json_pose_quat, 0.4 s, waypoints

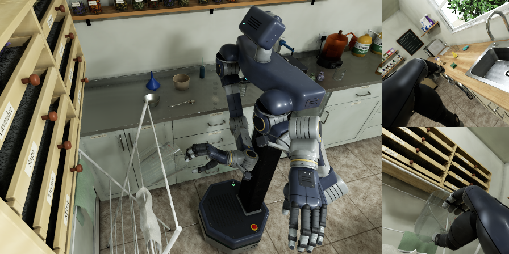R 404 256 314, 94 -1 -34, 33 -21 92, 52, tips 15 13 125, 21 81 125, 4 80 125, -13 81 122, -28 83 109. L 270 620 477, 20 37 -90, -43 -80 -43, 96, tips 15 12 123, 21 -106 124, 4 -106 125, -13 -107 122, -28 -104 102. Camera 562 807 1024, -20 -71 -67, -96 27 0
{"right": {"position": [0.404, 0.256, 0.314], "rotation": [0.366, 0.638, 0.512, 0.444], "gripper": 0.052, "thumb": [0.015, 0.013, 0.125], "index": [0.021, 0.081, 0.125], "middle": [0.004, 0.080, 0.125], "ring": [-0.013, 0.081, 0.122], "little": [-0.028, 0.083, 0.109]}, "left": {"position": [0.270, 0.620, 0.477], "rotation": [0.211, -0.947, 0.237, -0.054], "gripper": 0.096, "thumb": [0.015, 0.012, 0.123], "index": [0.021, -0.106, 0.124], "middle": [0.004, -0.106, 0.125], "ring": [-0.013, -0.107, 0.122], "little": [-0.028, -0.104, 0.102]}}

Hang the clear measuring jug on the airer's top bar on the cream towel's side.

{"right": {"position": [0.335, 0.284, 0.298], "rotation": [0.364, 0.639, 0.510, 0.446], "thumb": [0.015, 0.013, 0.124], "index": [0.021, 0.080, 0.125], "middle": [0.004, 0.081, 0.125], "little": [-0.028, 0.083, 0.110]}, "left": {"position": [0.269, 0.620, 0.477]}}
